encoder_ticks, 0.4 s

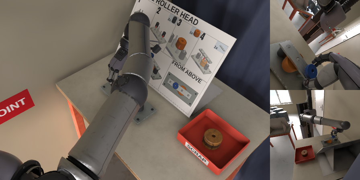R joints 103 18 66 38 -39 -113 -130, 538 -129 85, 0 1 -100, -88 48 0, 46, tips 13 10 105, 20 69 106, 6 69 106, -8 34 55. Torso joints 663. Base. Camera -60 -356 747, 64 19 -75, 28 -96 0
3215,2254,2795,2476,1604,765,566,46,13,10,105,20,69,106,6,69,106,-8,34,55,663,0,0,2048

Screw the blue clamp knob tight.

3223,2279,2794,2512,1619,801,628,34,13,16,105,20,62,106,6,61,106,-8,34,55,663,0,0,2048
